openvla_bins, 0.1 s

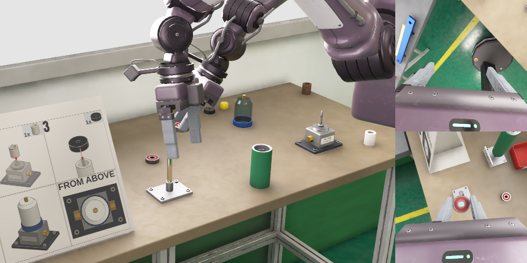R -38 -21 1498, -51 84 17, -34 -38 86, 36. L -24 24 1235, 11 97 19, 34 -22 91, 110. Camera 762, 2 -92 -40

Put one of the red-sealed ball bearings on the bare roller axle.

121 132 128 128 128 128 1 128 128 128 128 128 128 255
